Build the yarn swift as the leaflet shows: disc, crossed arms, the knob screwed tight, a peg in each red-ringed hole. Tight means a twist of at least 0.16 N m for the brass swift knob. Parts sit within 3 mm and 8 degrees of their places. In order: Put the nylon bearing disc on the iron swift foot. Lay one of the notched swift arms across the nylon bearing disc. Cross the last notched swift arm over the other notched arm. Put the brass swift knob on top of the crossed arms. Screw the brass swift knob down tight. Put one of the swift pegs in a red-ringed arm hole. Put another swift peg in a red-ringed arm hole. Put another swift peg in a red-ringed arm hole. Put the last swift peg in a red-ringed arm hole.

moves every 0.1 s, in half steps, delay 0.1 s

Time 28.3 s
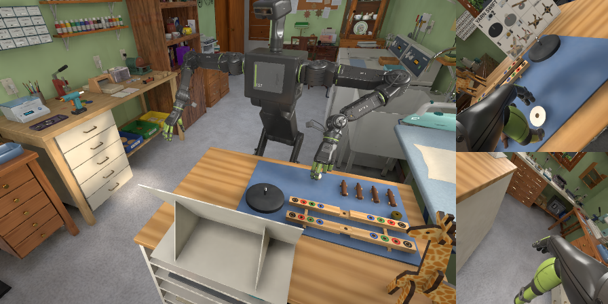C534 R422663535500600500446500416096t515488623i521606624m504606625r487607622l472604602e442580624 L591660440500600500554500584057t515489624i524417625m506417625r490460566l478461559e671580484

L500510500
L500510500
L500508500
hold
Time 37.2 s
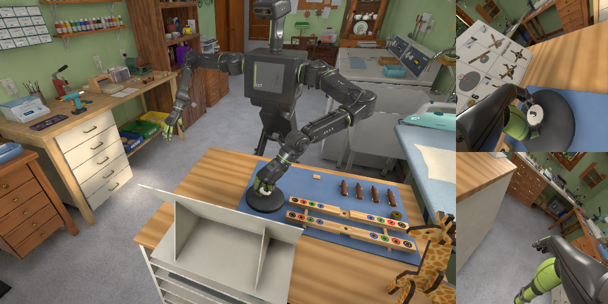C534 R422663535500600500446500416096t515488623i521606624m504606625r487607622l472604602e442580624 L532654409501600500591499542037t515480624i524428626m506429625r490457556l478458551e621587449

L504510502
L502510502
L502510500
L502506500
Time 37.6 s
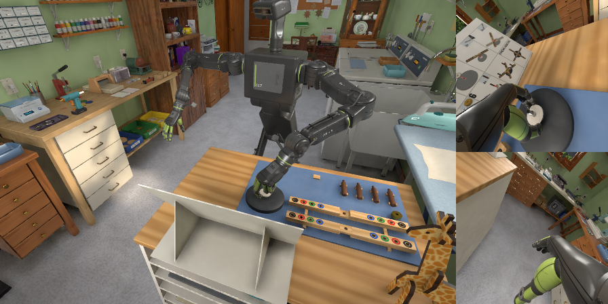C534 R422663535500600500446500416096t515488623i521606624m504606625r487607622l472604602e442580624 L532657409501600500591499542037t515480624i524428626m506429625r490457556l478458551e621588449

L504498502
hold
L502498500
hold
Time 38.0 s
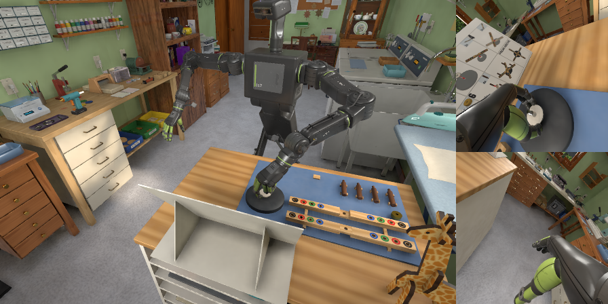C534 R422663535500600500447500416096t515488623i521606624m504606625r487607622l472604602e442580624 L532657409501600500591499542037t515480624i524428626m506429625r490457556l478458551e620588449

hold
hold
Lt501494499i500503499m500502499
Lt500501500i500501500m500501500
Lt500502500i500498500m500498500
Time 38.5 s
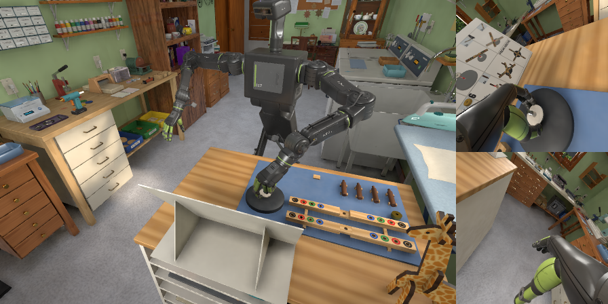C534 R422663535500600500446500416096t515488623i521606624m504606625r487607622l472604602e442580624 L532657409501600500591499542038t515481624i524428625m506429625r490457556l478458551e621588449

Lt500504500i500496500m500496500
Lt500506500i500492500m500492500r500501502l500501501
Lt500504500r500503503l501503503
Lt500501500i500497500r500501505l500501504
